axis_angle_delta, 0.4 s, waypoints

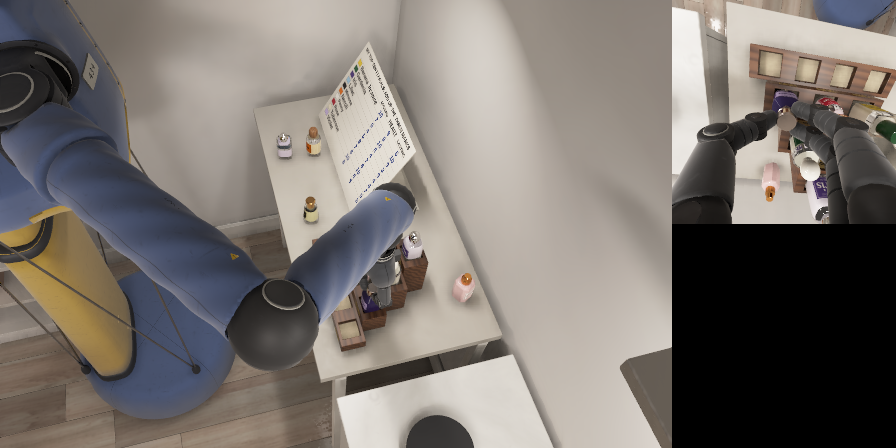R 649 -416 149, -1 4 -100, -9 100 4, 15, tips 0 -19 176, 15 19 178, -15 18 177. Base. Camera 383 -1058 1456, 14 54 -83, 97 -25 1

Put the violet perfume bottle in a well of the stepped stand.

position: 0.1 0.1 -0.4; rotation: 0.04 -0.97 -0.23 0.1; gripper: 0.1; thumb: 0.0 0.9 -0.3; index: 0.0 -0.9 -0.3; middle: 0.0 -0.6 -0.2
base: 0.0 0.0 0.0
